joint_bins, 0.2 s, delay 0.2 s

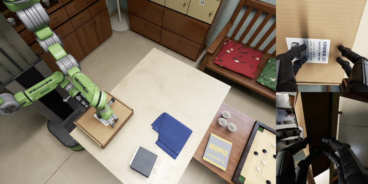R joints -83 -17 25 77 89 99 61, 336 112 47, 87 -1 -49, -49 1 -87, 27, tips 19 -36 147, 18 7 147, -18 8 147, -18 -7 147. L joints -11 -4 59 45 43 -124 -125, 529 112 89, 1 0 -100, 100 2 1, 79, tips 18 48 147, 18 -47 146, -18 -48 146, -18 48 146. Torso joints 746. Base. Camera 904 -46 995, -33 40 -86, 80 61 -2

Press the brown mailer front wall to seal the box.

128 128 128 128 128 128 128 7 128 128 128 128 128 128 128 128 128 128 128 128 128 128 128 128 128 128 128 155 128 128 128 128 128 128 128 128 128 128 128 128 128 128 128 128
